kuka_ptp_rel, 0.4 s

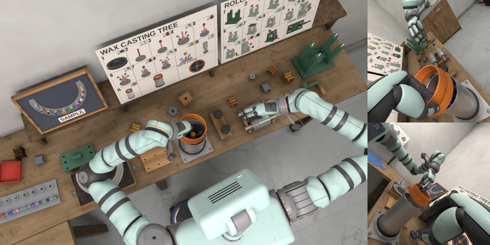R joints 14 96 2 125 164 -50 -44, 390 -212 221, 8 49 -87, 27 83 49, 18, tips 13 24 104, 18 55 105, 4 55 105. L joints 79 46 -35 121 120 -107 49, 406 35 225, 0 6 -100, -32 95 6, 0, tips 13 -30 104, 18 -41 105, 3 -42 106. Torso joints 197. Base. Camera 134 118 1337, 27 -9 -96, -31 -95 0

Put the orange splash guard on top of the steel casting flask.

R: PTP_REL {A1 -0.20, A2 -0.05, A3 0.16, A4 -0.05, A5 0.05, A6 -0.09, A7 -0.06}
R: GRIP(18.1)
L: PTP_REL {A1 -0.61, A2 -1.85, A3 -1.08, A4 -0.39, A5 -1.03, A6 0.22, A7 -1.93}
L: GRIP(0.1)
